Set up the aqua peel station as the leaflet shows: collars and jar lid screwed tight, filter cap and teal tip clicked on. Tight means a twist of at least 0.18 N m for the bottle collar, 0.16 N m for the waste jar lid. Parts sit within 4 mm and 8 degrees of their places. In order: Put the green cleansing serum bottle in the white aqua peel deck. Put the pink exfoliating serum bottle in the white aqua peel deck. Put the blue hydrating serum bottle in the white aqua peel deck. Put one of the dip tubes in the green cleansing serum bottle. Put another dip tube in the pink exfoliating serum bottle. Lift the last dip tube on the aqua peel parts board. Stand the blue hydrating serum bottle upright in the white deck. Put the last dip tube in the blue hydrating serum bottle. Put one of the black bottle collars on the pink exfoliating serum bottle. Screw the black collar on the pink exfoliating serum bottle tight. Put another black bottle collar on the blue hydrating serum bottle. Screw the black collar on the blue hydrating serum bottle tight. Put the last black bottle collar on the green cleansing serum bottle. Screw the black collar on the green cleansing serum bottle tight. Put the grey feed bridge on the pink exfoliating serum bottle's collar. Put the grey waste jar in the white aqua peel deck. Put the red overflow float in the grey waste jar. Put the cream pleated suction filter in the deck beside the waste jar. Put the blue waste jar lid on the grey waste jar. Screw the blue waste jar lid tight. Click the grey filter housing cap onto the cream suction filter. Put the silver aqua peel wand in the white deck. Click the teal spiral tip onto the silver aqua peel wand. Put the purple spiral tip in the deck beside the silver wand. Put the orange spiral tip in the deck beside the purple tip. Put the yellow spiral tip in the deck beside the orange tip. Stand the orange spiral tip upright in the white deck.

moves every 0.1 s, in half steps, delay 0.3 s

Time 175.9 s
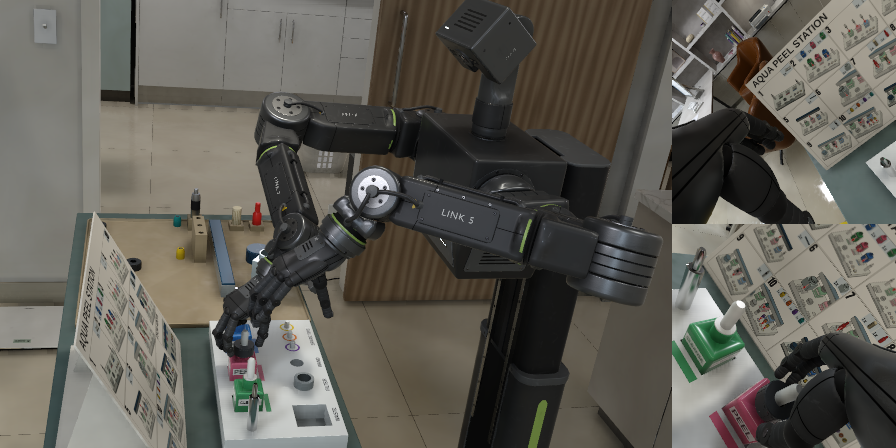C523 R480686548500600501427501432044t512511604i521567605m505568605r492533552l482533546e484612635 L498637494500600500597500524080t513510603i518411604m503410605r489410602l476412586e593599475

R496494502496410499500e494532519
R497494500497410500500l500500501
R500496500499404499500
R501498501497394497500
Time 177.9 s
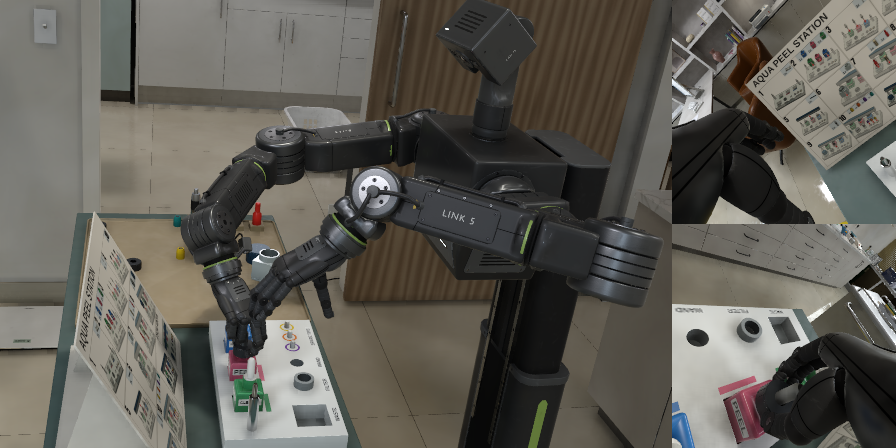C523 R480686548499600502557502418026t513521604i520559605m505559605r492534552l483533547e484626637 L498637494500600500597500524080t513510603i518411604m503410605r489410602l476412586e593598475

R504500504499592499500e504442493
R506500503499590499500e501490496
R501500501497600500500t501518495m500492498r500501499l500501499
R499498501496614502500
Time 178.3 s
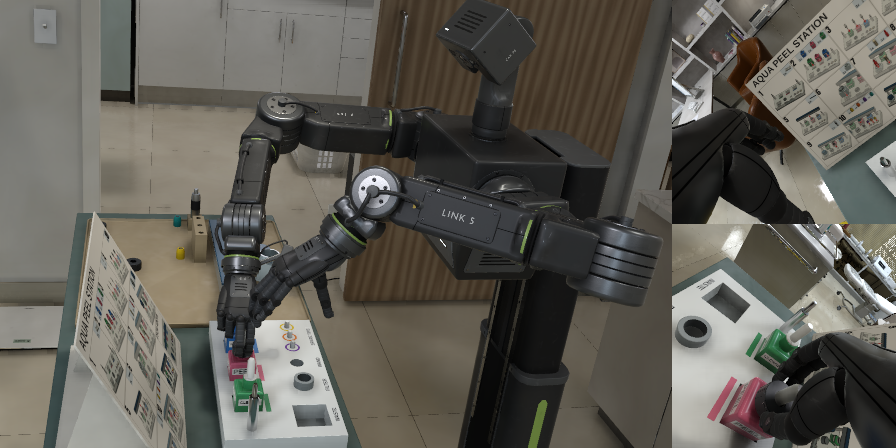C523 R479686548499600501496501400026t513520604i520558605m505559605r492534549l482534544e483611639 L498637494500600500597500524080t513510603i518411604m503410605r489410602l476412586e593599475

R500498503497624503500e509528449
R501500501499628501500
R501500501499628501500r500501499e523522413
R501500501501626501500e538482394
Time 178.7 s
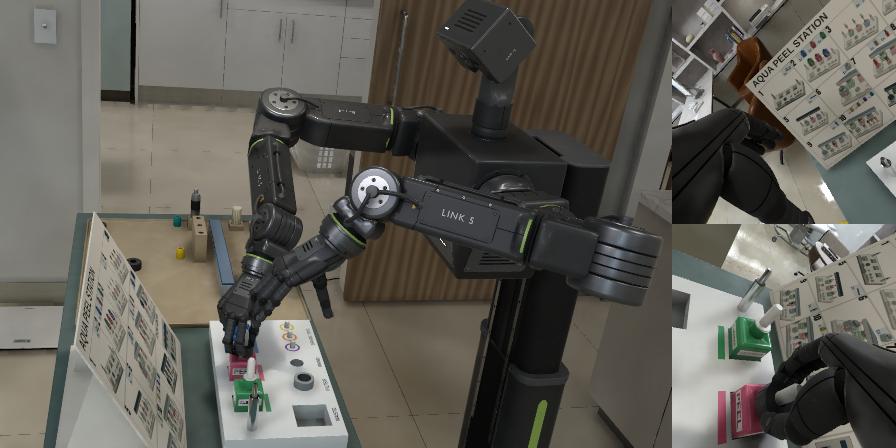C523 R480686549501600501439501421026t513520604i520558605m505559605r492535548l482535543e483615636 L498637494500600500597500524080t513510603i518411604m503410605r489410602l476412586e593598475

R503500503501596501500e540460403
R502500504503556503500
hold
hold
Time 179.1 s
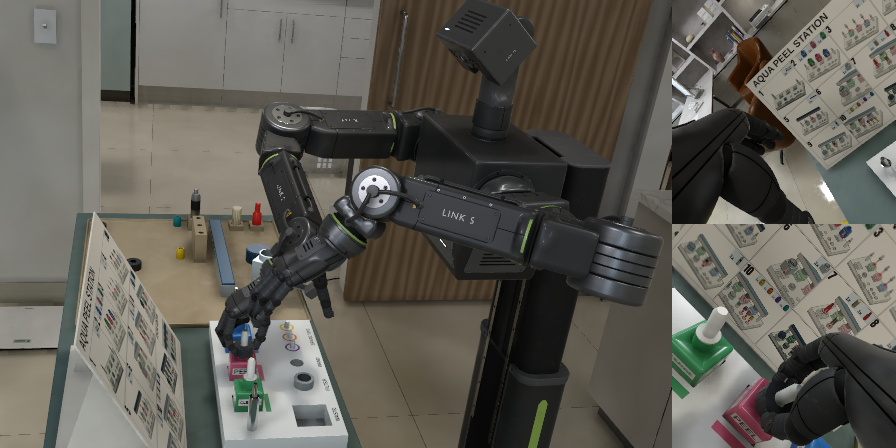C523 R480686548501600499401501484025t512520604i520558605m505559605r492536547l482535543e488614621 L498637494500600500597500524080t513510603i518411604m503410605r489410602l476412586e593598475

R502500504500502500500
hold
hold
R500500503500504500500t502516496i499492498m500492498
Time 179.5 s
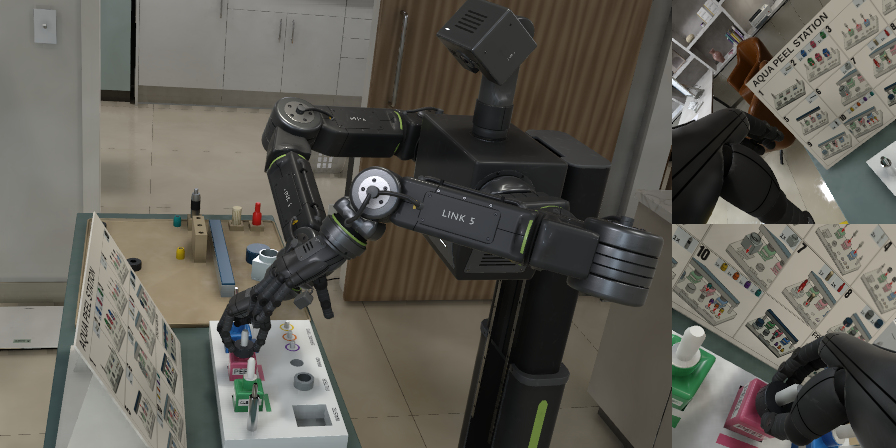C523 R480686548500600500400500500025t512520604i520558605m505559605r492536547l482535543e490612618 L498637494500600500597500524080t513510603i518411604m503410605r489410602l476412586e593598475

R500500503500506500500t501507498i499497499m500497499e505494491
R500500503500506500500t500499500i500501500m500501500
R502500504500498500500i500501500
R503500503500460500500t500499500i500502500m500502500e482520535
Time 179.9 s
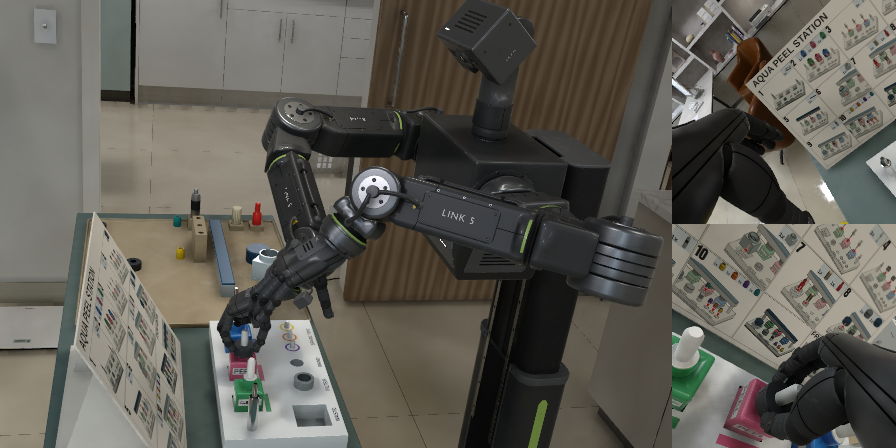C523 R480686548500600500400500502026t512520604i520558605m505559605r492536547l482535543e490612617 L498637494500600500597500524080t513510603i518411604m503410605r489410602l476412586e593598475

R501498501500418500500t500498500i500502500m500502500e466530572
R500498503500388500500t500496500i500504500m500504500
R500498506499378501500t500493500i500507500m500506500r500500503l500499501e472494590
R503498506497374500500t500493500r500499503l500498505
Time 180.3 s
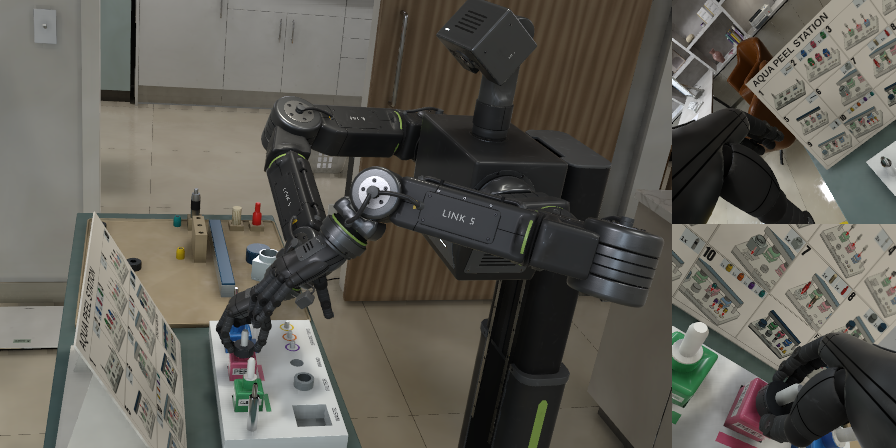C523 R480686548500600501402501482031t512518604i520561605m505561605r492536547l482535543e488613622 L498637494500600500597500524080t513510603i518411604m503410605r489410602l476412586e593598475

R504496504499376499500t500496500m500503500r500499506l500499504
R503494503499386499500e495472538
R500494503499398499500m500501500r500499504l500500501
R499494501497406500500r500500502l500500501e497504519
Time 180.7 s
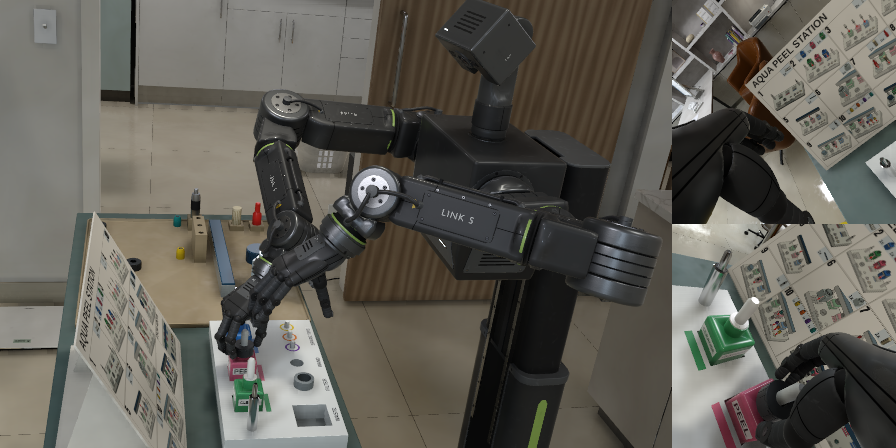C523 R480686549500600502440502420044t512511604i520567605m505567605r492535551l482533547e484612636 L498637494500600500597500524080t513510603i518411604m503410605r489410602l476412586e593599475

R496494499496410499500r500500501l500500501e490572526
R497496500496408499500l501500502e493612526
R499500504497400497500
R502500504499388499500r500500501
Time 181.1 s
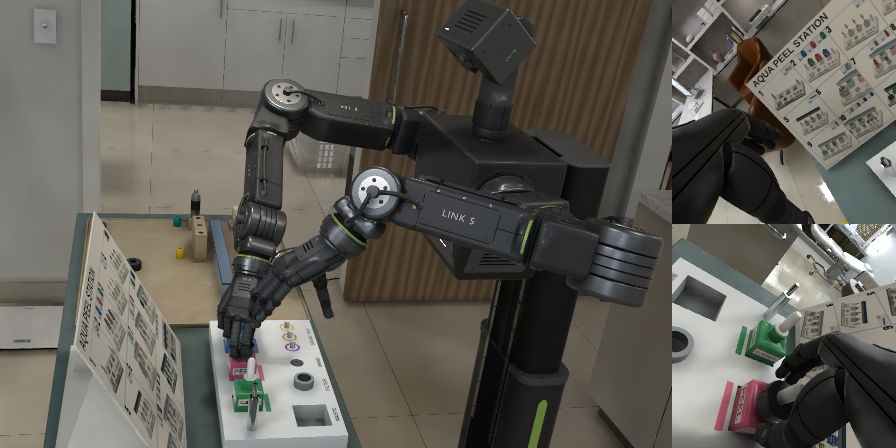C523 R480686548499600502495502400045t512510604i520568605m505568605r492534555l482533548e483613640 L498637494500600500597500524080t513510603i518411604m503410605r489410602l476412586e593598475

R504500501499380499500e521560430
R504498498499376499500
R506498500497394497500t500506500i500494500m500495500e531512395
R504496501499428499500t500512500i500489500m500489500
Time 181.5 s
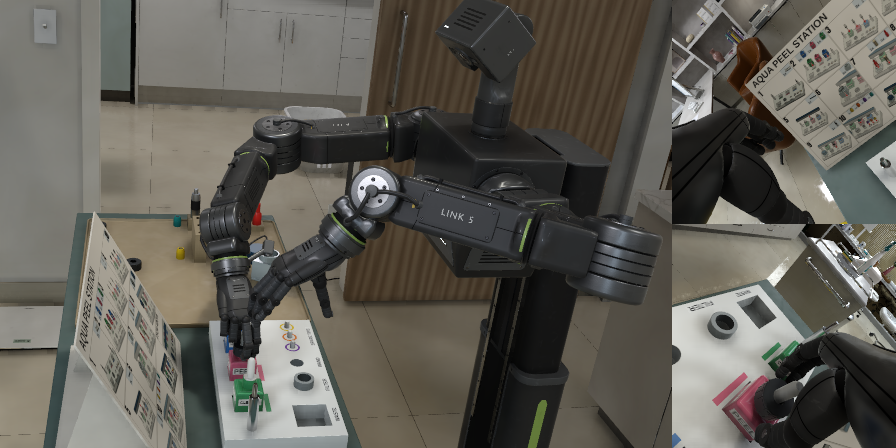C523 R479686549499600502556502417045t512510604i520568605m505568605r492534556l482533550e484629636 L498637494500600500597500524080t513510603i518411604m503410605r489410602l476412586e593598475

R503496503499462501500t500512500i500488500m500488500
Rt501500500i500501500m500501500
Rt501505499i499500499m500502499r500500499l500500499
Rt501513497i499496499m500498498r500500497l500500498
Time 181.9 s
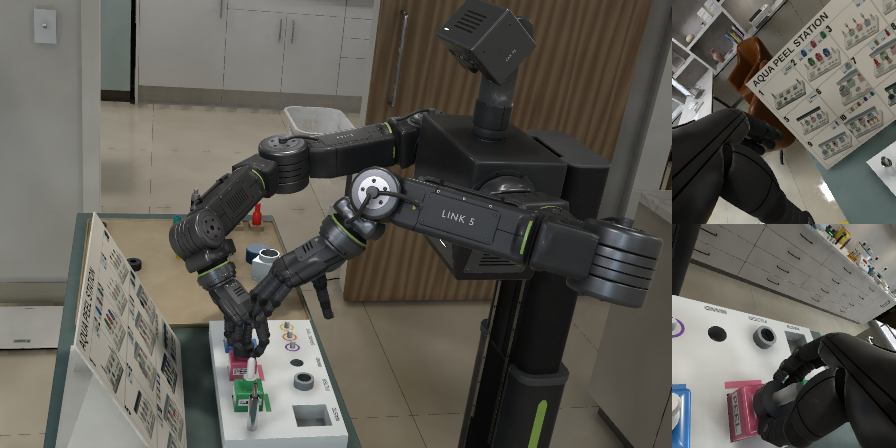C523 R480686548500600500589499454028t512518605i520559606m505559605r492534556l482533550e488631623 L498637494500600500597500524080t513510603i518411604m503410605r489410602l476412586e593598475

R501500501501522501500t501517495i499493498m500494497
R501500501501564501500t501514496m500494498r500500498l500500498
R500500506500600500500t502517495i499489497m499491498r500500498l500500498
R500500506497618500500i499489498r499500498e470468598
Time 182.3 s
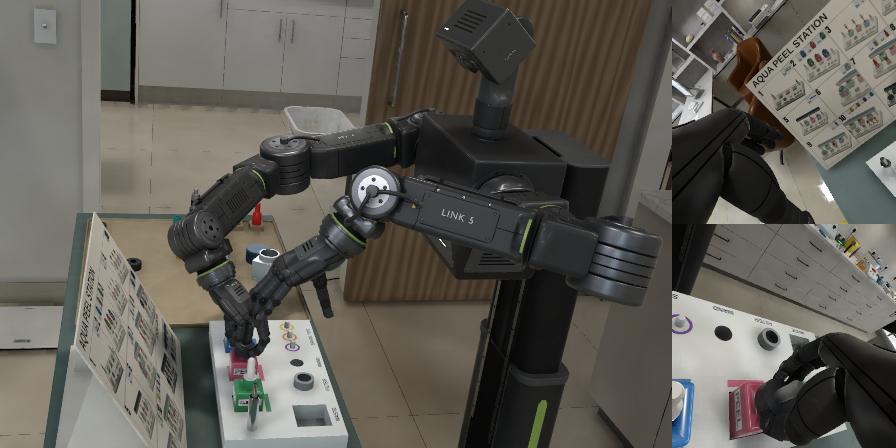C523 R480686548500600500588500453027t512521604i520560605m505560604r492534553l482533548e488631623 L498637494500600500597500524080t513510603i518411604m503410605r489410602l476412586e593598475

R500498506497620500500r499500498l500500498
R503498503497614500500r500500498
R503498503496606499500
R506500503496598499500m500494498r500501498l500501498e501428501
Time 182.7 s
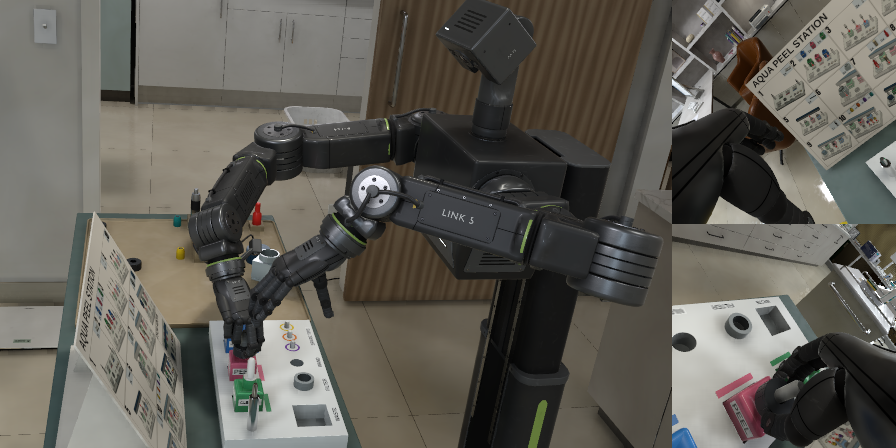C523 R479686549498600502542502409026t512520604i520559605m505558604r491534551l482533546e483626638 L498637494500600500597500524080t513510603i518411604m503410605r489410602l476412586e593598475

R506500503497594497500e501478496
R504500501499598499500
R501500501497610500500t504518495r500501498l500501499
R503500500497620503500
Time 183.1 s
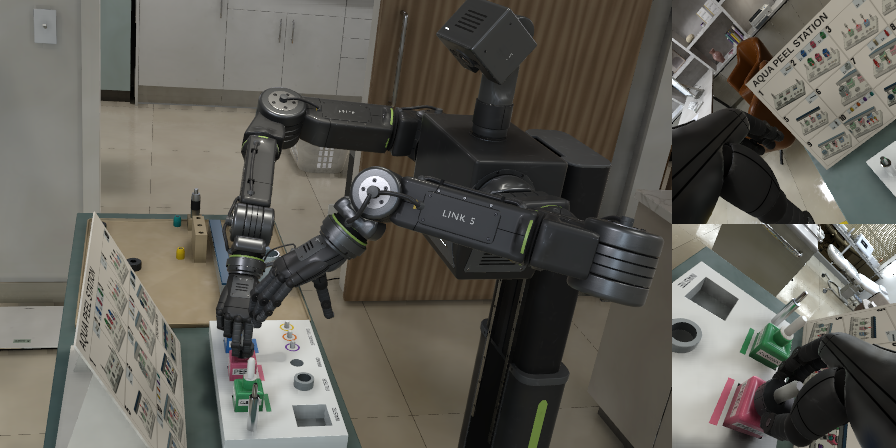C523 R480686549500600502482502402026t511520604i520559605m505558604r492535549l482534544e483613641 L498637494500600500597500524080t513510603i518411604m503410605r489410602l476412586e593598475

R503498500497626503500e514520431
R504498498499628501500e523502410
R503500500500628500500e532490397
R501500501501614501500t502511498i499494499m500496499e541464396
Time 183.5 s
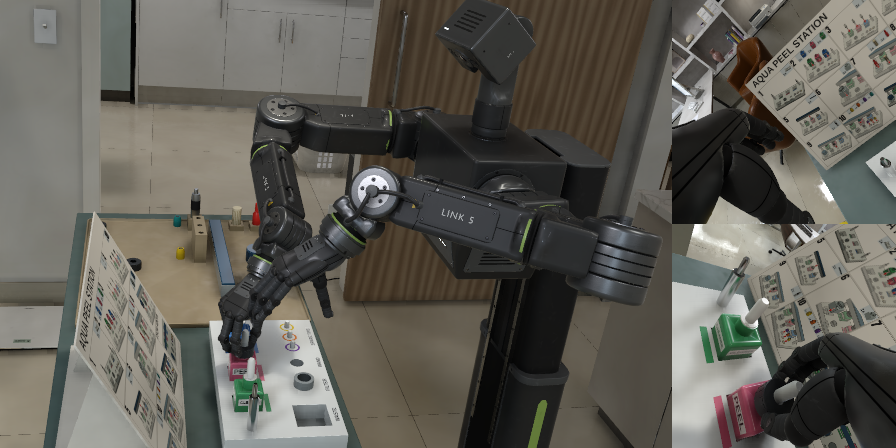C523 R480686549501600500424501435026t512520604i520559605m505558604r492536547l481535543e484618635 L498637494500600500597500524080t513510603i518411604m503410605r489410602l476412586e593598475

R502500504503578503500t500502500i500499500m500499500e537458418
R502498504503542503500t500499500i500501500m500501500
Rt501499500i500502500m500502500
R503498503501490499500t501499500i500502500m500502500e496506507
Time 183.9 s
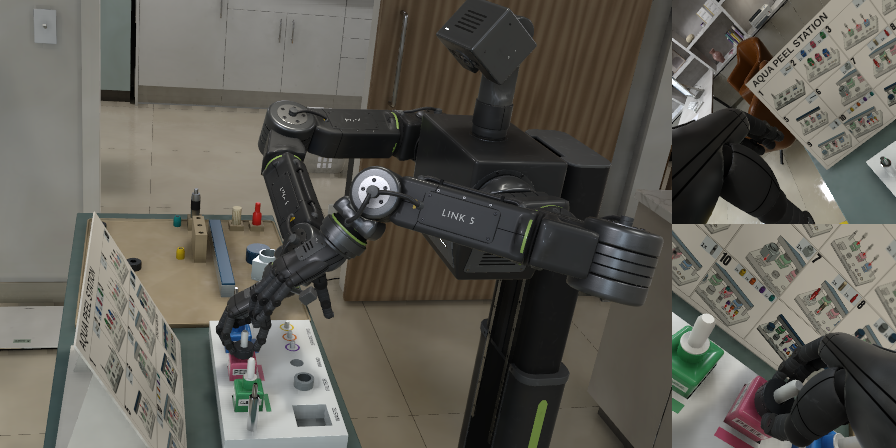C523 R480686548500600499400500496027t511519604i520559605m505558604r492536547l481535543e489613619 L498637494500600500597500524080t513510603i518411604m503410605r489410602l476412586e593598475

R503500503501448499500t501498500i500503500m500502500e477528546
R501498501500408500500t501493500i500507500m500507500r500500501l500499502
R502498504499384501500m500507501r500499503l500499503
R502498504499376501500r500497504l501498505
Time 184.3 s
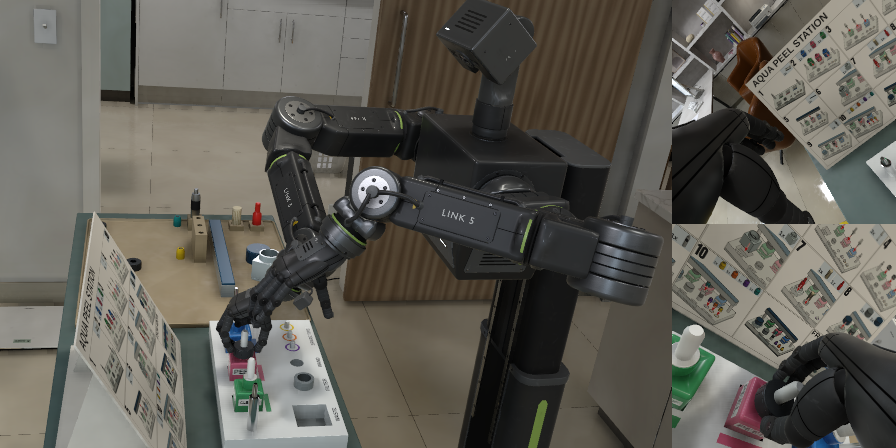C523 R480686548501600500400501492032t511517604i520562605m505561604r492536547l481535543e489613619 L498637494500600500597500524080t513510603i518411604m503410605r489410602l476412586e593598475

R504498504500374500500r500499505l500500503e482482576
R503498503499378499500l500500502
R500498503499390499500m501500500r500500502l500500501
R497496503499404499500r500500502l500500501
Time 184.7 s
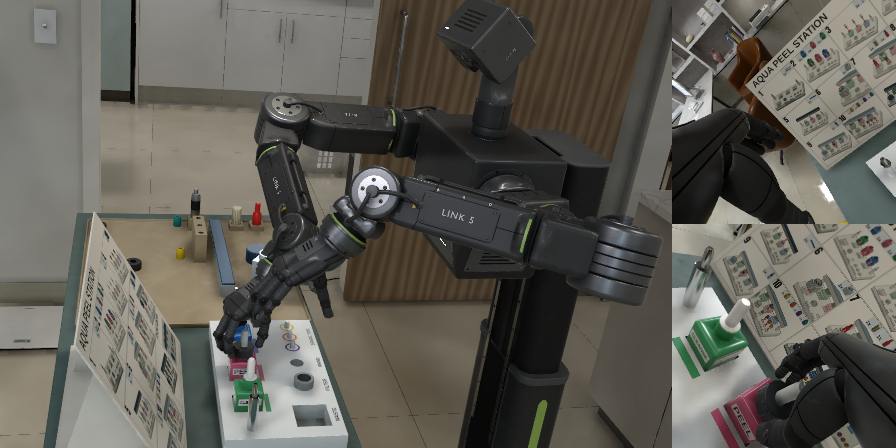C523 R480686548500600501430501429044t512511604i520568605m505568605r492533551l482533547e484613634 L498637494500600500597500524080t513510603i518411604m503410605r489410602l476412586e593598475

R496494502497412500500l500500501e494526522
R496494499496412499500r500500502l501499502e491586530
R499498501496408499500
R499500504497398497500t501500500
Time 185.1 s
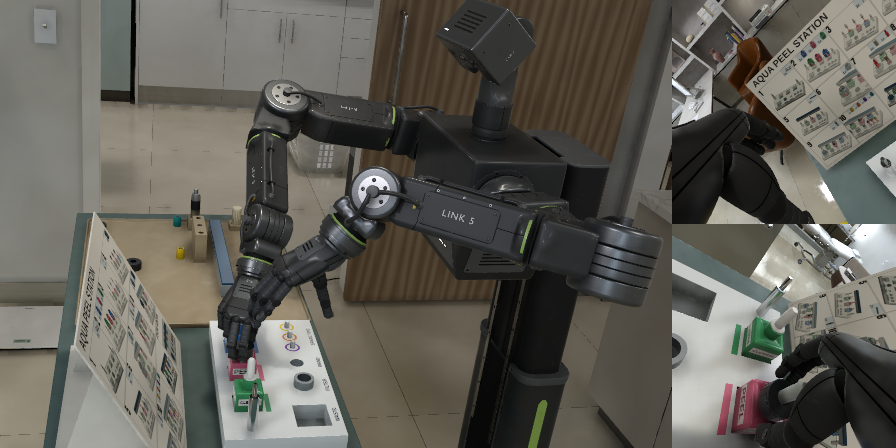C523 R480686549499600502485502401045t512511604i520568605m506568605r492534554l481534548e483610639 L498637494500600500597500524080t513510603i518411604m503410605r489410602l476412586e593598475

R502500504499386499500
R504498501499378499500
R507498501499376499500t500502500i500499500m500499500e531528395
R506498500499400499500t500507500i500493500m500493500e531502398
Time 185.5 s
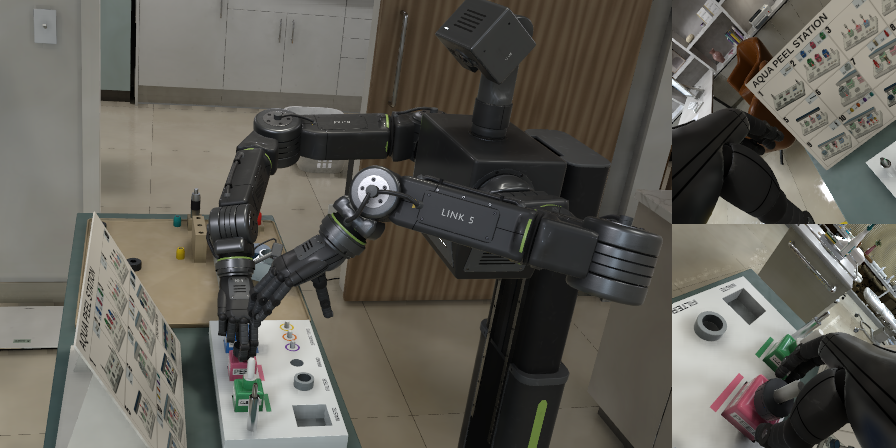C523 R479686549499600502543502410045t513511604i520568605m506568605r492533556l482533550e483628639 L498637494500600500597500524080t513510603i518411604m503410605r489410602l476412586e593598475

R504496501499436499500t500512500i500488500m500488500
R503496503500468500500t500511500i500488500m500488500
Rt500502500i499500500m500499500
Rt500508498i499499499m499500498r500500498l500500499
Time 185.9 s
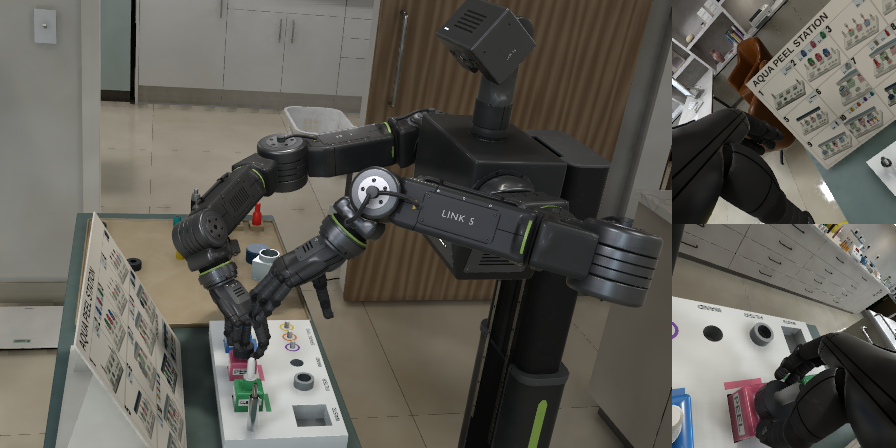C523 R480686548500600500587499451032t513517604i520561605m506561605r492534556l482533550e488631624 L498637493500600500597500524080t513510603i518411604m503410605r489410602l476412586e593598475

Rt501516495i499496498m499496497l500500498
R501500501500532503500t501517495i499493498m500493497r500500497
R501500501500574503500t501517495i499489497m500490497l501500498e474490573
R499500504499610501500r500500498l501500498
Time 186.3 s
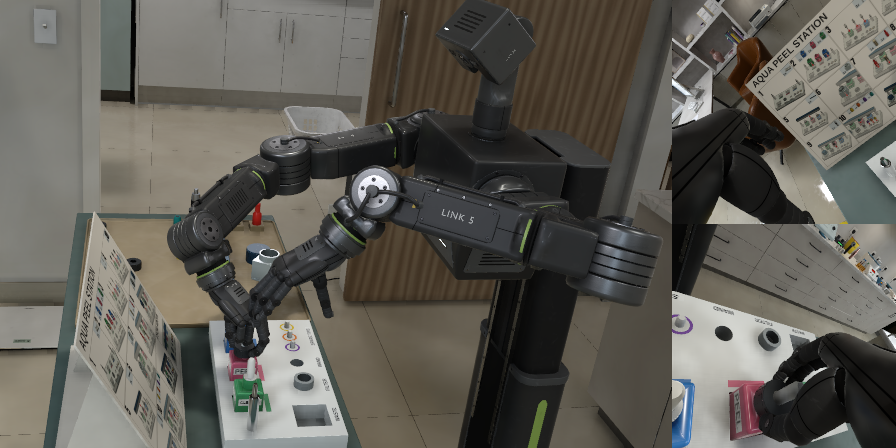C523 R480686548500600500590500456026t513521604i520560605m505559605r492533554l482533549e489631622 L498637494500600500597500524080t513510603i518411604m503410605r489410602l476412586e593598475

R500500506499624499500t502516496r500500498e472452590
R502498504496620499500i499490498m500492498r500500498l500500498
R504498501496608499500r500500498l500500498
R504498501497598500500e503402500
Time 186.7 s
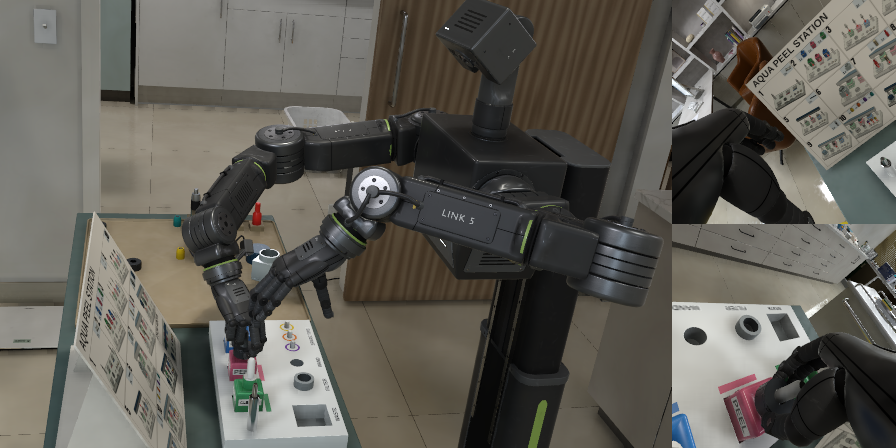C523 R479686548499600502554502416025t512521604i520559605m505558604r492533552l483533547e484627636 L498637494500600500597500524080t513510603i518411604m503410605r489410602l476412586e593598475

R504500504499590499500t503518495r500501498l500501498e508420485
R506500505497586497500e505460488
R504500504497588497500
R503500503497600500500
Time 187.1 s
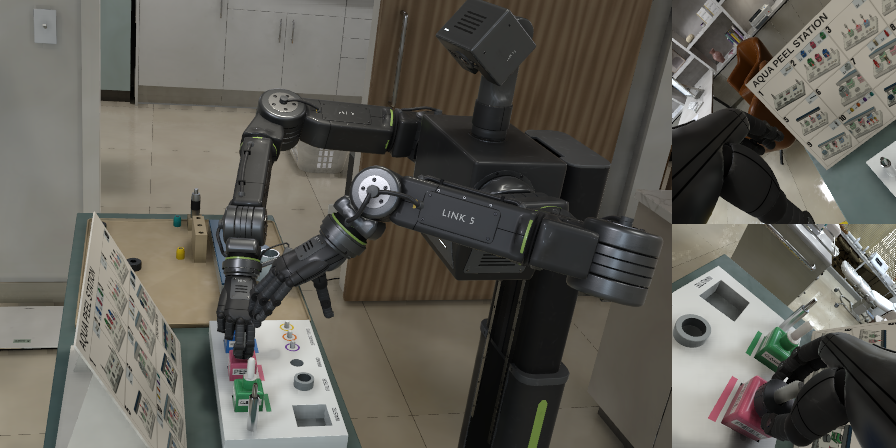C523 R479687548499600502494502400025t512520604i521558605m505557605r492533549l482533544e483611639 L498637494500600500597500524080t513510603i518411604m503410605r489410602l476412586e593598475

R501500501499616501500t505518495r499501499l500501499e505530459
R501500501499626501500
R503498500499628501500e520520418
R504498501500596503500
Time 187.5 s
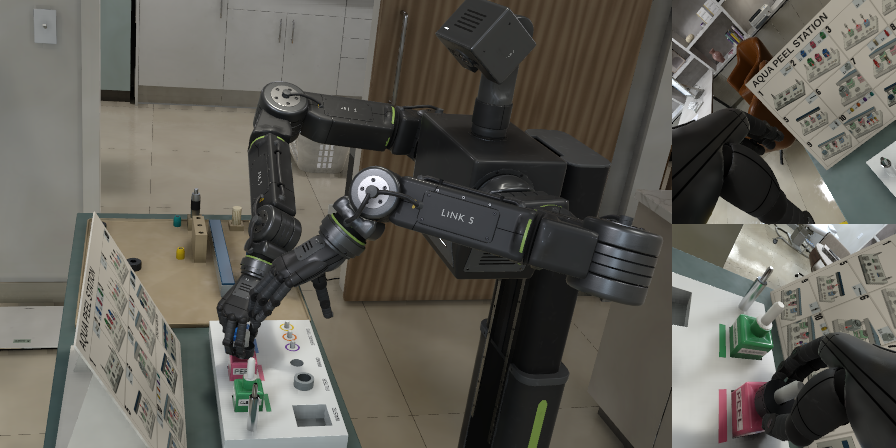C523 R480687549501600501440501420025t511520604i521558605m505558605r492534548l482534543e484612636 L498637494500600500597500524080t513510603i518411604m503410605r489410602l476412586e593598475

R503498503500554503500t510518495r500501499e515500454
R502498504501522501500t514518495i497493498m499491497
hold
Rt517518495i497493498
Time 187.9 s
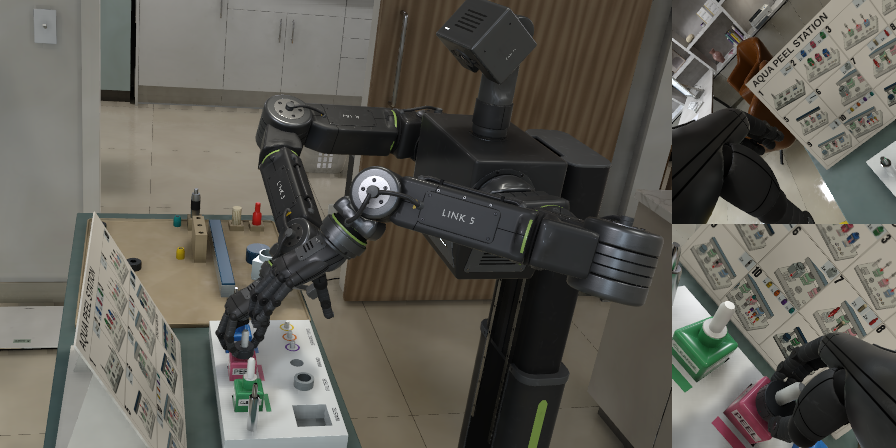C523 R480687548500600499406500467024t504521603i521556605m506559605r491535547l482535543e486614626 L498637494500600500597500524080t513510603i518411604m503410605r489410602l476412586e593598475

Rt514516496i498493498m499492497
Rt506506499i499497499m500497499
R501496501t499500500i500499500m500501500
Rt499499500i500501500
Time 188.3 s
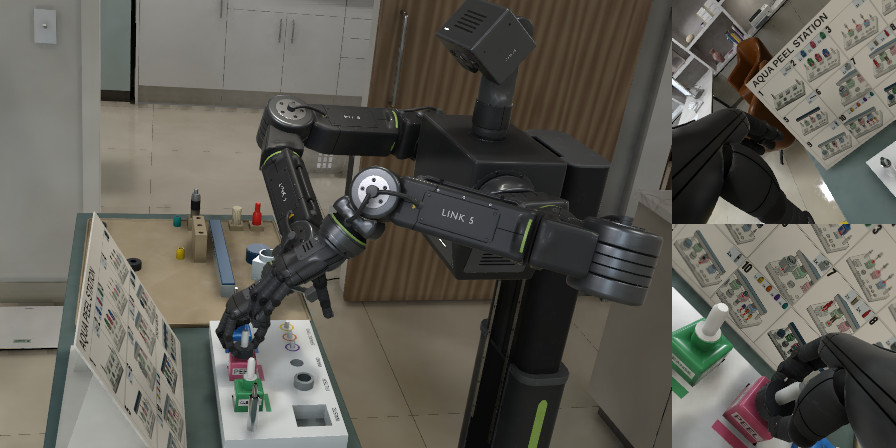C523 R480687549500600500405500469024t505521603i521557605m505559605r491536547l482535543e487613625 L498637494500600500597500524080t513510603i518411604m503410605r489410602l476412586e593598475

Rt500498500i500502500m500502500
R501482501t501498500i500502500m500502500
R501464501e504468498
R501442501t503493500i500506500m500506500r500500501l500500501e507450498
R502430504t505488501i499512500m500511500r500499503l500499503e511428502
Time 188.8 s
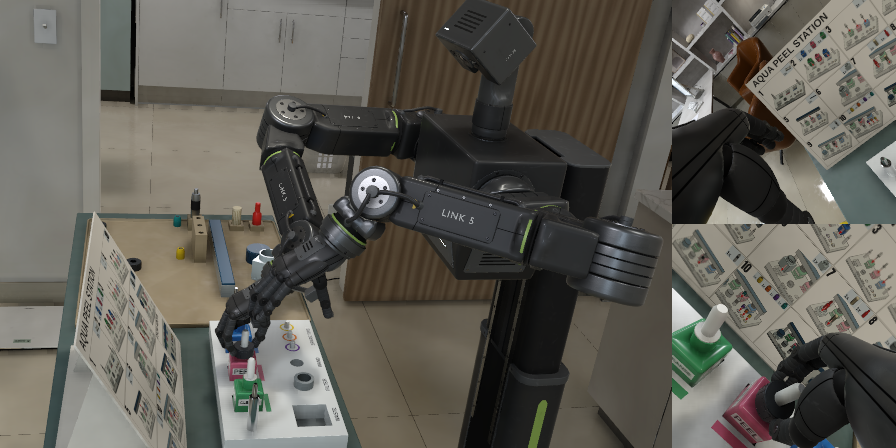C523 R480686548500600500405500470029t504519603i521559605m506561605r491536547l482535543e487613625 L498637494500600500597500524080t513510603i518411604m503410605r489410602l476412586e593598475

R491436524500504500500t506487501i499513500m500511500r500497504l500498505e508432518
R475450551500508500500t505492501r500499505e499448540
R458466581500510500500e489466568
R447476603501512499500t502499500r500501503l501500501
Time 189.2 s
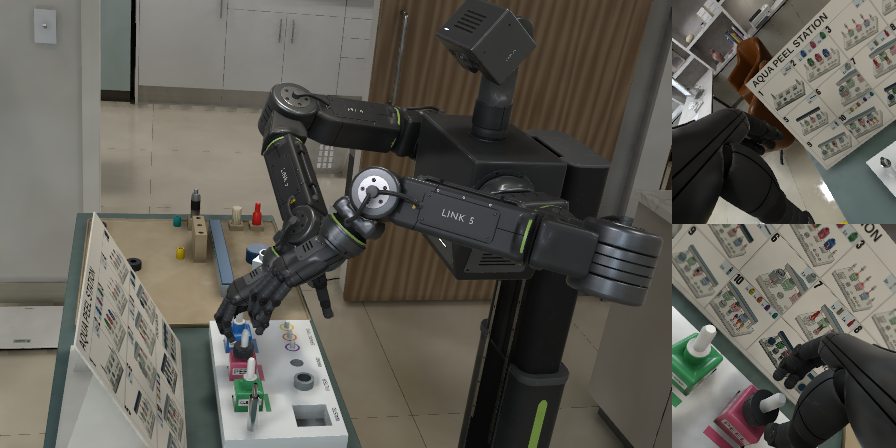C523 R480677548500600500405500470047t508510604i521568605m506569605r492535549l482534545e488602626 L498637494500600500597500524080t513510603i518411604m503410605r489410602l476412586e593598475

R440484616501514499500m500501500r500500502l501500501
R440490622500516500500r500500502l500500501e492488607
R442494626500516500500l500500502e498490609
R445498631500516500500e505494613
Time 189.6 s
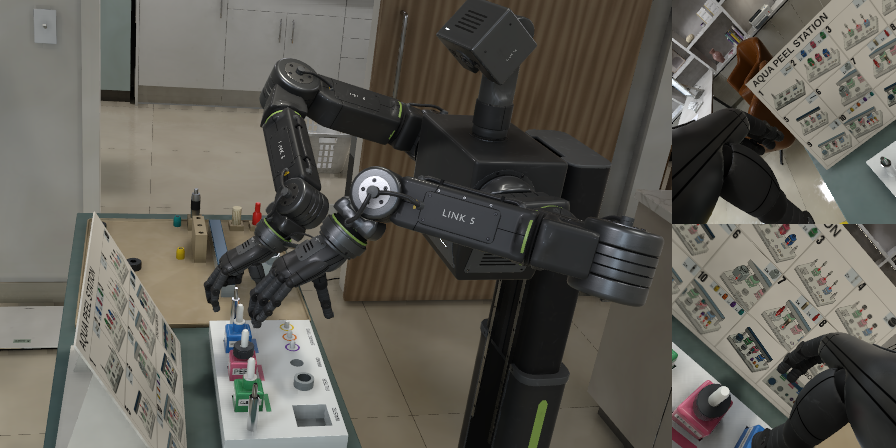C523 R472671562500600500403500476057t512504605i520574605m506574605r492534554l482533548e486597641 L498637494500600500597500524080t513510603i518411604m503410605r489410602l476412586e593598475

R450500635501516499500e511500616
R451502637501514499500e518506614
R454502634503514500500e522516612
R458502629501514501500e527520606
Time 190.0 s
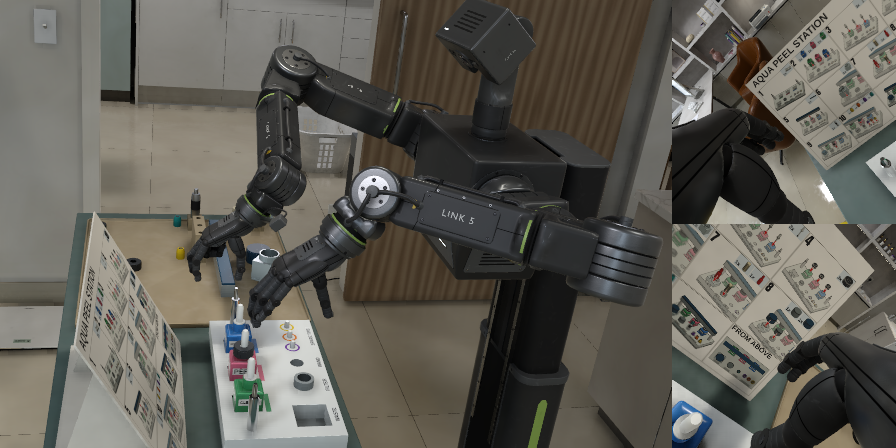C523 R462670584500600499401500485057t512504604i520574605m506575605r492534555l482533550e486596661 L498637494500600500597500524080t513510603i518411604m503410605r489410602l476412586e593599475

R462504628501516501500e533520600
R463506626500516500500e540518596
R468508630500516500500e547518594
R472506632500516500500e552528594
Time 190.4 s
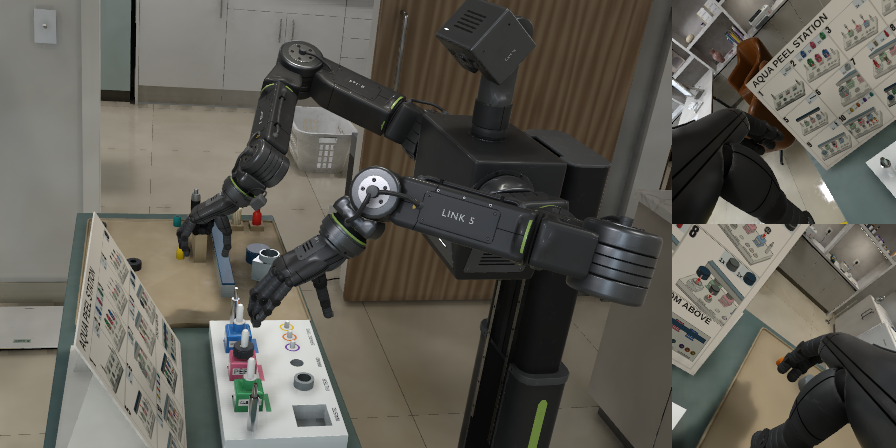C523 R453670607500600500400500494057t512504604i520574605m506575605r492534555l482533550e491599681 L498637494500600500597500524080t513510603i518411604m503410605r489410602l476412586e593599475

R476506633501516501500e558538594
R476506633503516500500e561550588
R475506634503516500500e561540575
R473506633500516500500
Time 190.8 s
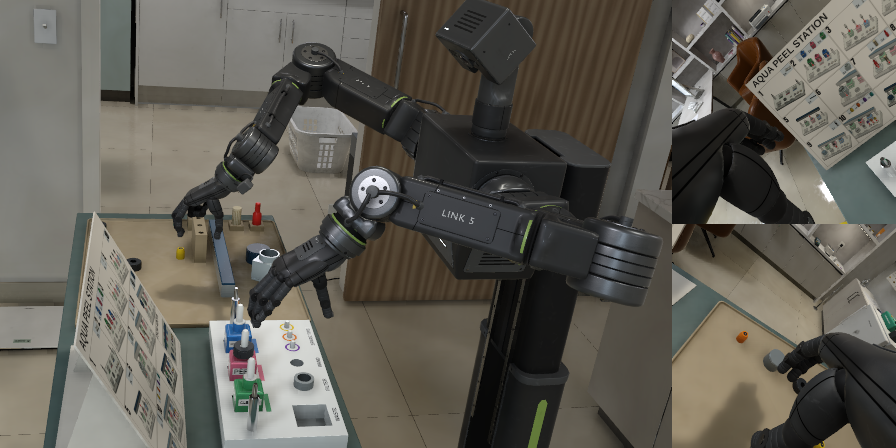C523 R447671630500600499400500503057t512504604i520574605m506575605r492534555l482533550e500603698 L498637494500600500597500524080t513510603i518411604m503410605r489410602l476412586e593599475

R475504631500514500500
R478504634500514500500
R481508637501516501500
R481514637501516501500
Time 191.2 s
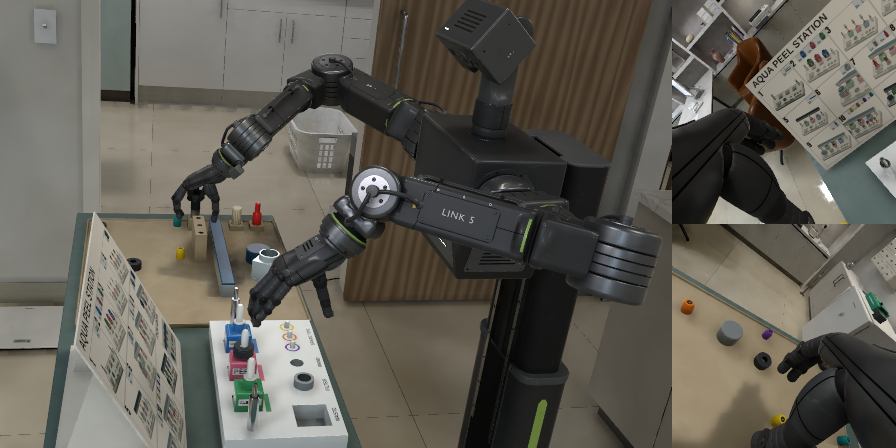C523 R443673653500600499401500513057t512504604i520574605m506575605r492534555l482533550e512610711 L498637494500600500597500524080t513510603i518411604m503410605r489410602l476412586e593598475

R481518634501516501500
R480520628501516501500
R480518628501516501500
R483514631501516501500
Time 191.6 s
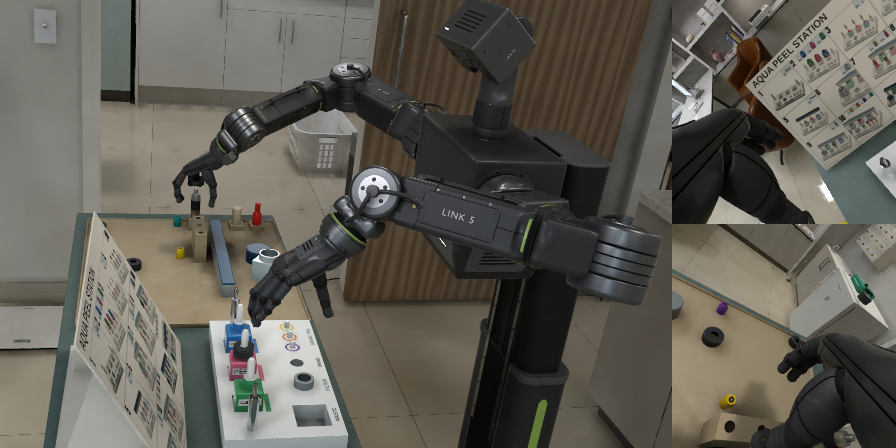C523 R439675677500600499402500522057t512504604i520574605m506575605r492534555l482533550e522615718 L498637494500600500597500524080t513510603i518411604m503410605r489410602l476412586e593598475

R489514636500516500500
R493516638501514501500
R496518637501516501500
R496518635501516501500
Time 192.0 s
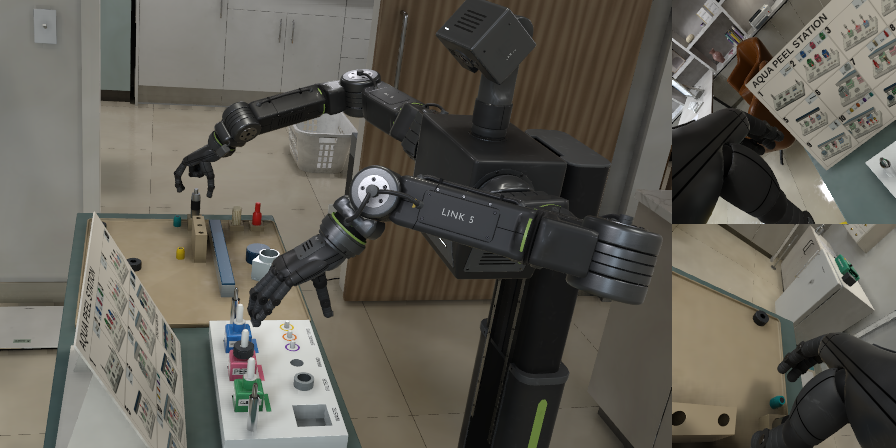C523 R435678700500600499405500531057t512504604i520574605m506575605r492534555l482533550e527618721 L498637494500600500597500524080t513510603i518411604m503410605r489410602l476412586e593598475

R499524632501516501500
R501534626501516501500
R505550613501514501500
R507562596503514500500
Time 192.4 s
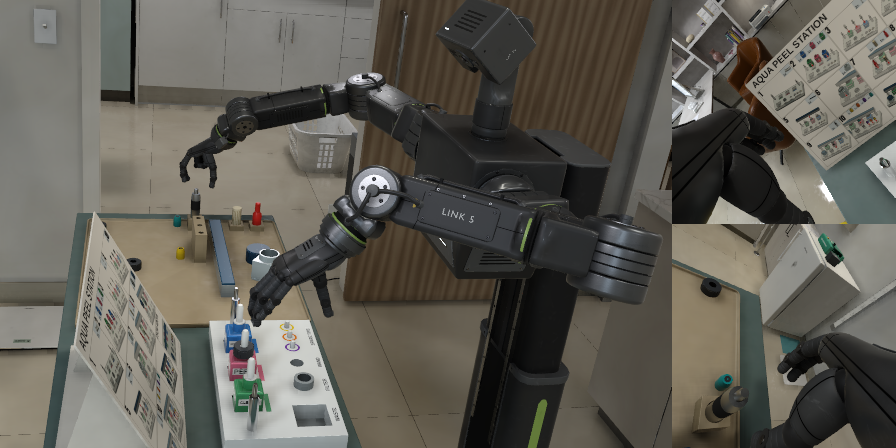C523 R434681724500600499408501539057t512504604i520574605m506575605r492534555l482533550e529619722 L498637494500600500597500524080t513510603i518411604m503410605r489410602l476412586e593598475

R504560566503510500500
R502550540
R499532516501504501500
hold
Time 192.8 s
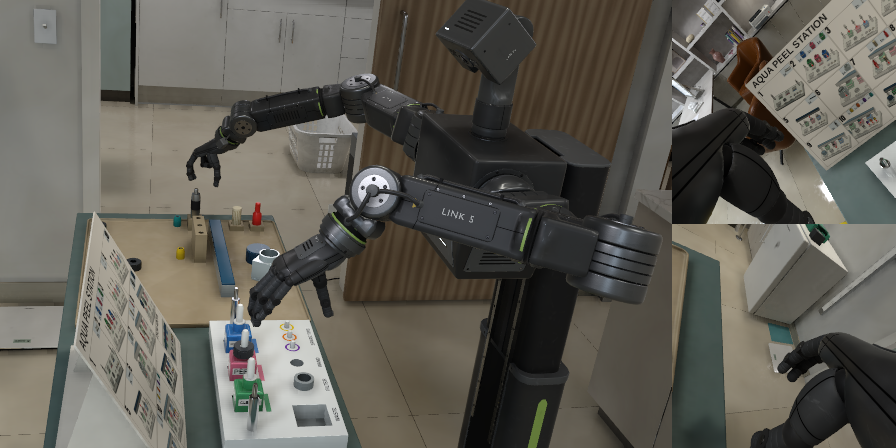C523 R435691744501600499412501547058t512504604i520574605m506575605r492534555l482533550e524621720 L498637494500600500597500524080t513510603i518411604m503410605r489410602l476412586e593598475

hold
hold
hold
hold
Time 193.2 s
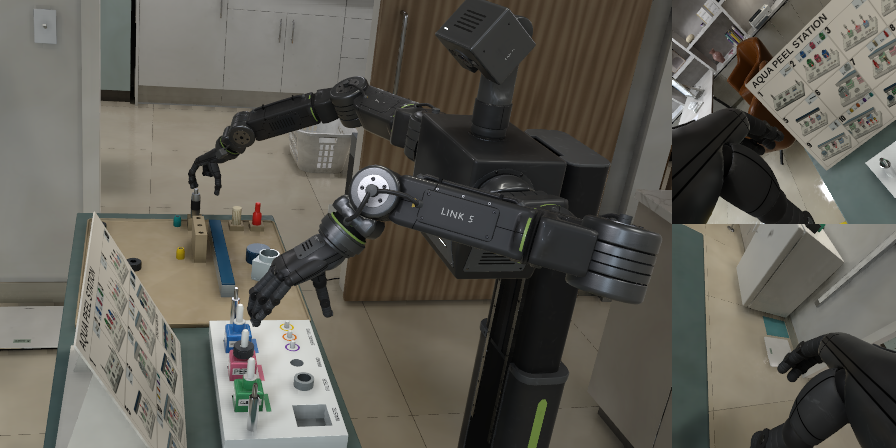C523 R435696747500600500413500549058t512504604i520574605m506575605r492534555l482533550e522622718 L498637494500600500597500524080t513510603i518411604m503410605r489410602l476412586e593598475

hold
R501498496
R503498494
hold
hold
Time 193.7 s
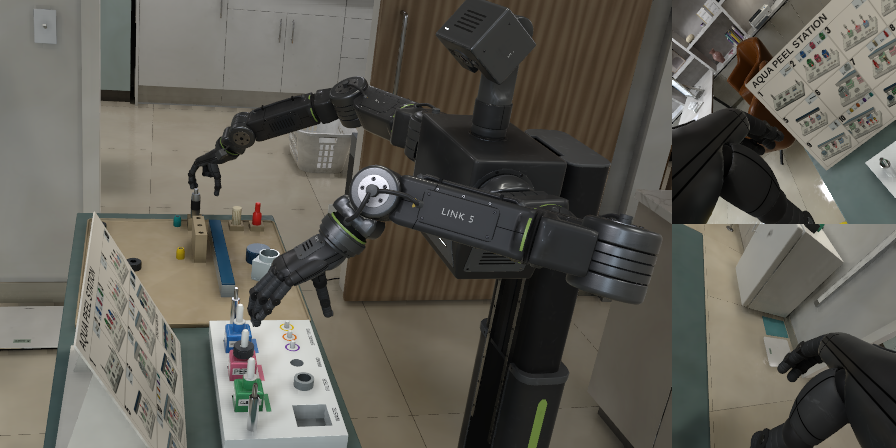C523 R434696747500600500413500549058t512504604i520574605m506575605r492534555l482533550e521622718 L498637494500600500597500524080t513510603i518411604m503410605r489410602l476412586e593598475

hold
B500499501
B498496508
B494489521
B490481535
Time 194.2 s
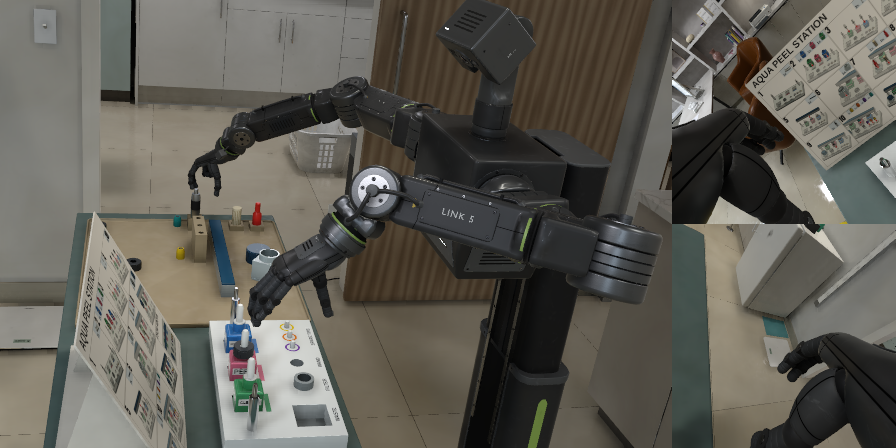C523 R435696747500600500413500549058t512504604i520574605m506575605r492534555l482533550e522622718 L498637494500600500597500524080t513510603i518411604m503410605r489410602l476412586e593598475

B487474546
B485468556
B483464565
B482461570
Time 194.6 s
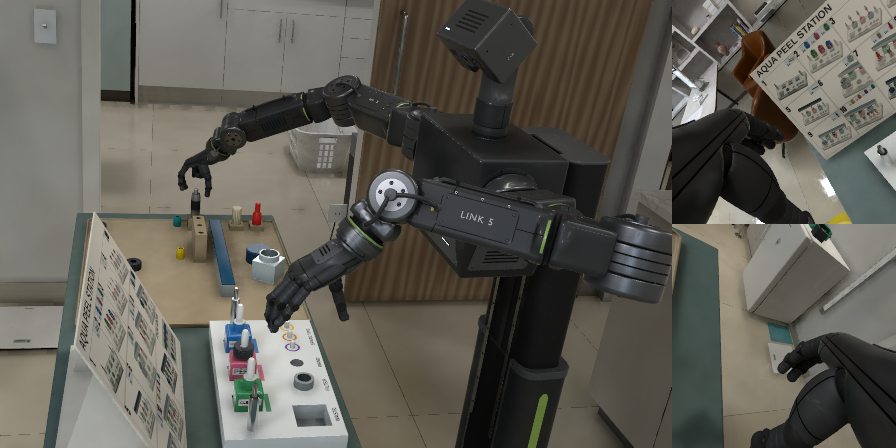C523 R425696740500600500409500542058t512504604i520574605m506575605r492534555l482533550e513622720 L509638493500600500595500531080t513510603i518411604m503410605r489410602l476412586e608599485

B482459572
B482459572
B483462570
B484465564
